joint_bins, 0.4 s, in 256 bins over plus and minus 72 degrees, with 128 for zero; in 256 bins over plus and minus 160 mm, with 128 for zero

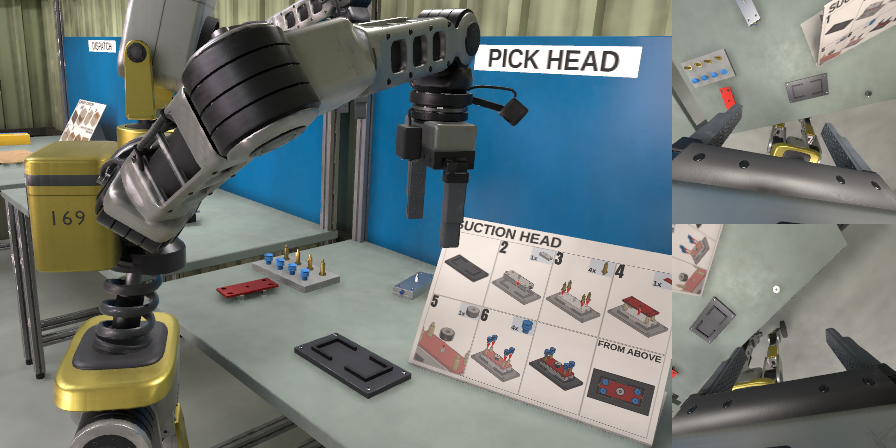R joints 146 56 -123 105 -58 98 -137, 381 -280 376, 0 0 -100, 0 -100 0, 110. L joints 139 40 -101 92 -53 108 -122, 383 189 466, 4 0 -100, 5 -100 0, 110. Torso joints 486. Base. Camera 133 -929 563, 19 94 -27, 98 -19 3

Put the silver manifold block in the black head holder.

128 128 128 128 128 128 128 255 119 140 117 138 107 110 132 255 127 128 128 128
